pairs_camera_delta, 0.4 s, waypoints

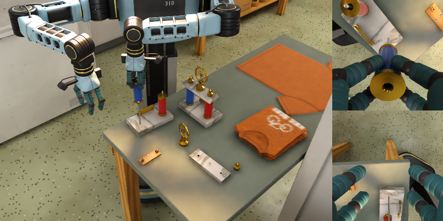R -254 -24 1134, 0 74 67, -61 -53 58, 49, tips 19 -33 131, 19 33 131, -19 32 131, -19 -32 131. L -105 -98 1228, -1 73 68, -11 68 -73, 7, tips 19 12 130, 19 -12 130, -19 -12 130, -19 12 130. Base. Camera 985, 0 -74 -67

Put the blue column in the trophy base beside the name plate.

R: position x=+0 y=+0 z=+0 grip=+1 thumb thumb_x=+0 thumb_y=+0 thumb_z=+0 index index_x=+0 index_y=+0 index_z=+0 middle middle_x=+0 middle_y=+0 middle_z=+0 ring ring_x=+0 ring_y=+0 ring_z=+0 | L: position x=+0 y=+55 z=+49 rotation rx=-0.1 ry=+0.0 rz=+0.0 grip=-7 thumb thumb_x=-2 thumb_y=-12 thumb_z=-5 index index_x=+4 index_y=+20 index_z=-10 middle middle_x=+4 middle_y=+21 middle_z=-11 ring ring_x=+4 ring_y=-23 ring_z=-12 | base forward=+0 left=+0 turn_left=+0.0
